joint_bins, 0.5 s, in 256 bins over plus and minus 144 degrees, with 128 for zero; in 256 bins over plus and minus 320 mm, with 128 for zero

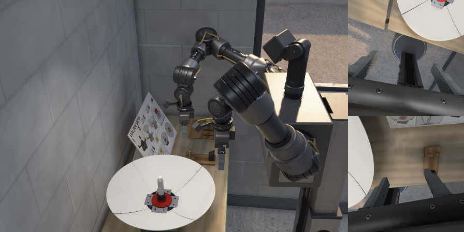R joints 108 45 -118 122 -71 3 162, 446 -308 273, 0 0 -100, 5 -100 0, 72. L joints 149 18 -110 142 -44 34 -142, 300 125 470, 0 0 -100, 0 -100 0, 110. Torso joints 810. Base. Camera 362 1243 1351, 7 -84 -54, -100 -6 -3

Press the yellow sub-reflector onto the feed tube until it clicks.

125 145 124 123 129 123 102 168 128 128 128 128 128 128 128 255 128 128 128 128
